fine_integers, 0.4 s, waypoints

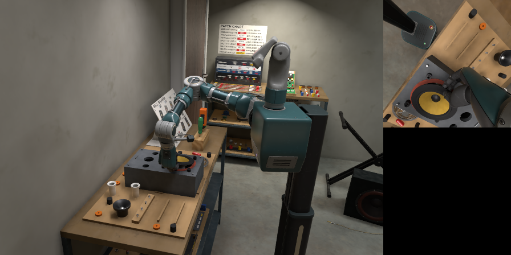R 416 -173 162, -19 -80 -57, 13 55 -82, 0, tips 14 45 122, 24 58 125, 6 57 125, -10 43 56, -22 42 51. Base. Camera 363 1077 836, -1 -93 -37, -100 0 2
41638,-17253,16199,-3181,-26741,13977,0,1365,4502,12164,2366,5849,12505,646,5733,12477,-1023,4339,5578,-2181,4157,5073,0,0,0

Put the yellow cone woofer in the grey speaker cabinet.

41539,-17142,14765,-3168,-26760,13926,0,1722,6093,11472,2224,4543,12027,537,4489,11909,-1037,4369,5554,-2141,4156,5075,-13,21,1
